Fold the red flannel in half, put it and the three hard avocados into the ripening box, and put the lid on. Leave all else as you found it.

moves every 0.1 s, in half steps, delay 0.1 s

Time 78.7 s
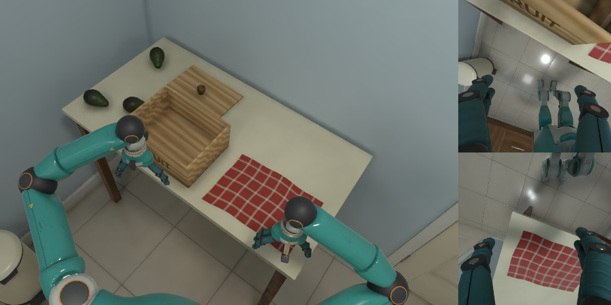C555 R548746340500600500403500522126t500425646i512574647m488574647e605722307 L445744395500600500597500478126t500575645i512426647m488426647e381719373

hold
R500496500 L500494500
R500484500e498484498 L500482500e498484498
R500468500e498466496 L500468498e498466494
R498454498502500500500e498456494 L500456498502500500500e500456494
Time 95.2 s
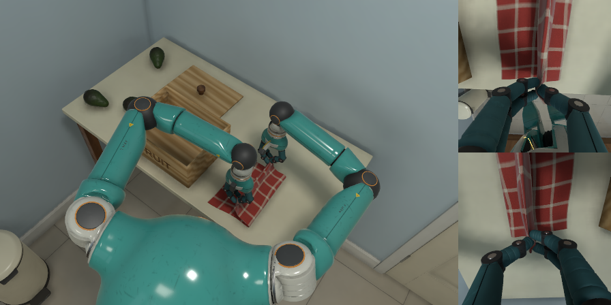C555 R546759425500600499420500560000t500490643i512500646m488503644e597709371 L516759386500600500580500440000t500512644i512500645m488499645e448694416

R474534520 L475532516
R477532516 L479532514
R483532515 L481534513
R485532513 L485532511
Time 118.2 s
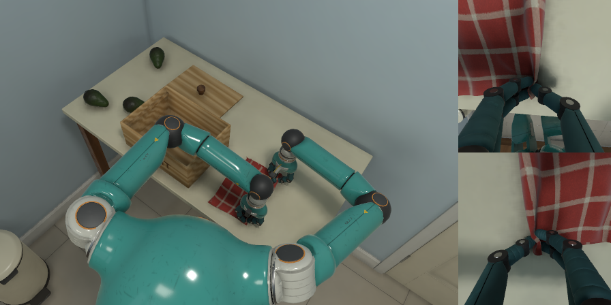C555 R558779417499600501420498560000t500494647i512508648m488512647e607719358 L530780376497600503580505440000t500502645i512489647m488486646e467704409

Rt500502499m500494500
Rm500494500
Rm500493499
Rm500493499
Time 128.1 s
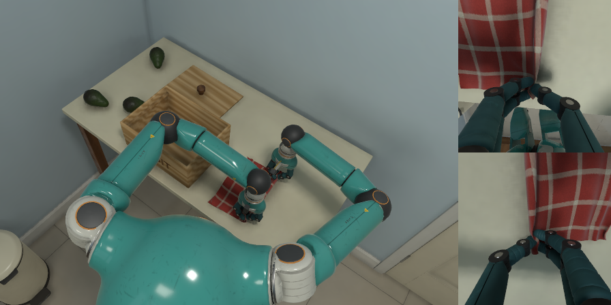C555 R557773418498600501418498557000t500495646i512507647m488507647e606716360 L528773378498600501582502443000t500502644i512490646m488488645e463701411

R489470507500500498500 L491470507
R489466509 L487466509500500498500
R487462511 L483462511498500498500
R485460511498502500500 L483460511498502500500
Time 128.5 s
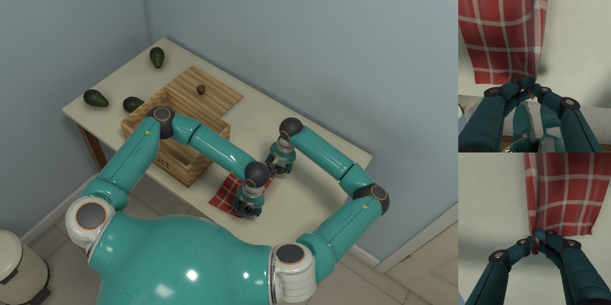C555 R554765420499600501418498557000t500495646i512507647m488507647e604713363 L525766380499600501582501443000t500502644i512490646m488488645e459697412

R483458509 L481458511
R483454509500502498500 L477456512500502500500
R481450509500504498500e485470519 L477454512500504500500
R479450508 L475454512498504500500
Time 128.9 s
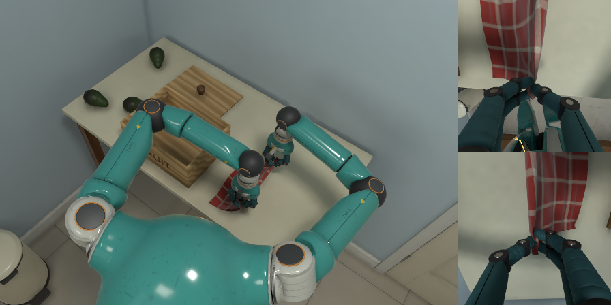C555 R551757422500600501419499559000t500495646i512507647m488507647e601708368 L521757382500600500581500442000t500502644i512490646m488488645e454691414

R477450508498504500500 L475450514498504500500
R477452508498506500500 L475450514500504500500
R477450506500506500500e485464517 L475450512500506500500
R480450502500506500500e487452513 L473450508500506502500
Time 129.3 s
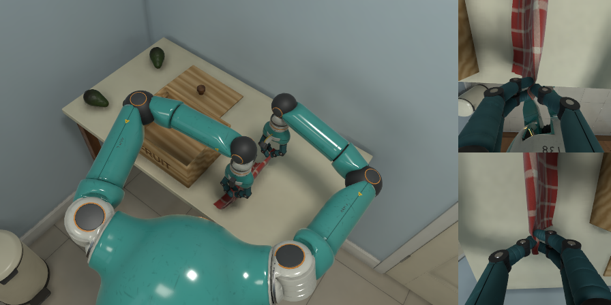C555 R546746423500600500421500562000t500495646i512507647m488507647e597702372 L516746385500600500579500439000t500502644i512490646m488488645e446685415

R482450499500508500500e490448505 L471450506500508502500
R485450493500512500500e494448500 L469448506500512500500
R487448483500520500500 L461448507500520500500
R488450473500526502500 L455448507500526502500
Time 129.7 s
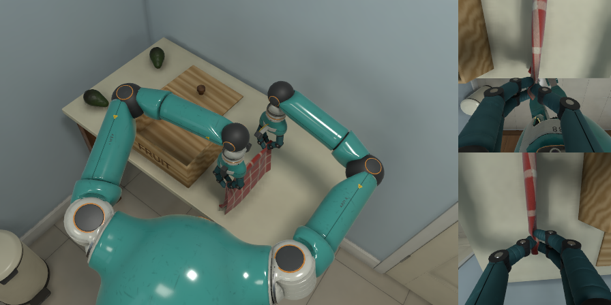C555 R542735422500600500426500568000t500495646i512507647m488507647e595691372 L509735386500600500574500433000t500502644i512490646m488488645e439680415

R487444465502530502500e507452483 L452446504502530502500
R485448459502532502500 L452452504502532502500
R483452455502534502500e508456481 L451454506502536502500
R485462455500536502500 L451458506502536504500
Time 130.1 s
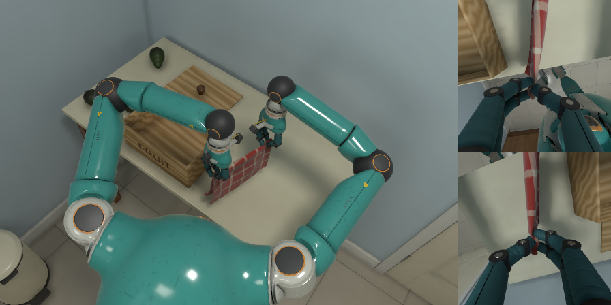C555 R539723414499600502444498583000t500495646i512507647m488507647e597682368 L498724388499600501556501417000t500502644i512490646m488488645e429675415

R485464457502534500500 L455462509502534502500e460484493
R485464459502532500500 L461466509502532502500
R483472461500530502500 L465474507502530502500e463480491
R485480465500528502500 L469480508502526502500e463478489
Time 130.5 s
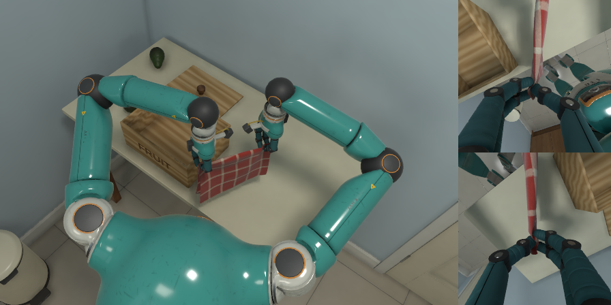C555 R535715404499600504470496595000t500495646i512507647m488507647e598676365 L488715389499600503530504405000t500502644i512490646m488489645e420672413

R485478465502528500500 L471476508502526500500
R481476464502526500500 L475476506502526500500
R481486464500526500500 L475486506500526502500e476498496
R482482467500524500500e496486498 L479482506500524500500e473486488
